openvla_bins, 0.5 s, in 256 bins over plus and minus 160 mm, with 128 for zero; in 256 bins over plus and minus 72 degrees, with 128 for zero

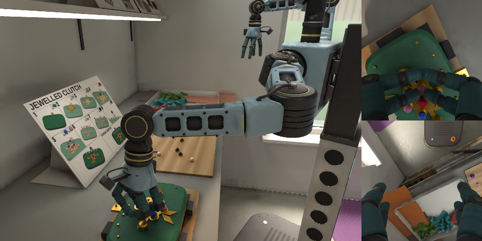R 362 -335 1272, 0 93 36, -62 28 -73, 112, tips 19 -66 131, 19 66 131, -19 66 131, -19 -66 131. L -102 216 569, -9 96 26, -76 -23 60, 0, tips 19 6 108, 19 -7 108, -19 -10 110, -19 11 110. Base. Camera 476, 0 -93 -36

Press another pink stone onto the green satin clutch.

128 128 128 128 128 128 255 128 128 128 128 128 128 128 128 128 128 128 128 126 132 129 128 128 128 0 128 128 128 128 128 128 128 128 128 128 128 128 128 128 128
